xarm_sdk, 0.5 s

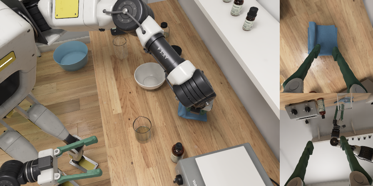R 513 6 191, 70 72 -2, -72 70 0, 90. L 692 400 54, -6 36 -93, 98 20 1, 40. Camera 792 -105 828, -36 48 -80, 85 53 -6
right.set_servo_cartesian([513.1, 5.7, 191.0, -177.0, 89.0, -131.1])
right.set_gripper_position(618)
left.set_servo_cartesian([691.8, 400.2, 54.2, 179.5, -21.2, 101.5])
left.set_gripper_position(273)

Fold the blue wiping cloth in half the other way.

right.set_servo_cartesian([513.0, 6.1, 190.9, -176.1, 88.9, -130.3])
left.set_servo_cartesian([671.1, 423.4, 74.8, 180.1, -21.1, 68.8])
left.set_gripper_position(239)
